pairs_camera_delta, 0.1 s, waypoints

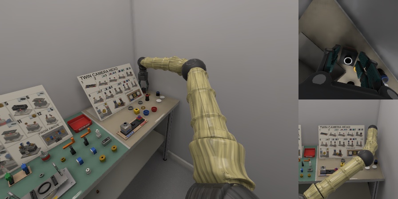R -52 -103 1051, 0 86 51, 99 5 -10, 56. Base. Head -41 31. Camera 492, 0 -86 -51

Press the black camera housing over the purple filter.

position x=+0 y=+3 z=+2 rotation rx=+0.1 ry=+0.4 rz=+0.3 grip=-27 | base forward=+0 left=+0 turn_left=+0.0 | head pan=+0.1 tilt=+0.0
